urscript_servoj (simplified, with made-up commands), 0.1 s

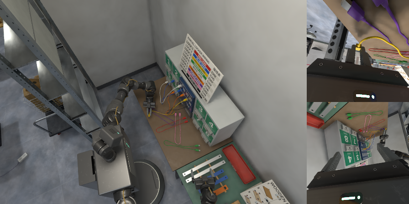R joints 79 56 -81 109 -41 16 71, 541 -171 320, 18 80 -57, -98 22 0, 110. L joints 51 66 -86 71 -72 37 -25, 322 466 56, -28 -65 -71, 92 -39 -1, 15. Torso joints 841. Base. Camera 308 -339 1643, 5 50 -86, 96 -26 -10
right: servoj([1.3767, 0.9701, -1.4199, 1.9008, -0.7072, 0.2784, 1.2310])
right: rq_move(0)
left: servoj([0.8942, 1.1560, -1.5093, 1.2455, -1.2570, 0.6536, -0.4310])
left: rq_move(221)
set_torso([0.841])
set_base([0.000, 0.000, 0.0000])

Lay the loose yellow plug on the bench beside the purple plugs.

left: servoj([0.8672, 1.0954, -1.5036, 1.1933, -1.2169, 0.6488, -0.4047])
left: rq_move(255)
set_base([0.000, 0.000, 0.0001])
